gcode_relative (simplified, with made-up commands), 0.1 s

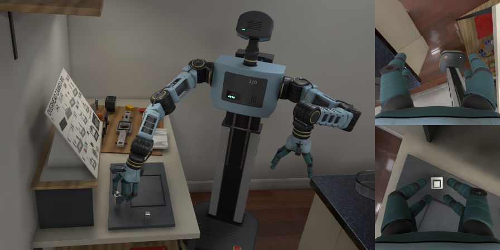R 681 -329 76, 27 -22 -94, -61 -80 1, 36, tips 19 -27 130, 19 25 131, -19 20 130, -19 -20 130. L 517 266 284, 0 0 -100, 0 -100 0, 112, tips 19 66 131, 19 -66 131, -19 -66 131, -19 66 131. Base. Camera 1672 181 978, -86 -24 -46, -31 95 9

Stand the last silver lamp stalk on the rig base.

T1 G91 G1 X0.0 Y0.0 Z0.0 A0.0 B0.0 C0.0 S35.4
T1 M100 (middle) 0.0 1.8 0.5
T1 M100 (ring) 0.0 -1.8 0.5
